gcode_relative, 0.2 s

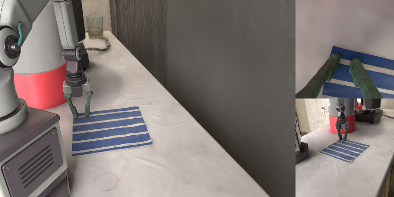R 355 95 16, 0 0 -100, 60 -80 0, 20. Camera -283 -474 502, 80 38 -47, 43 -90 -1

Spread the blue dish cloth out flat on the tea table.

G91 G1 X0.5 Y0.7 Z0.1 A0.0 B0.0 C0.0 S20.2
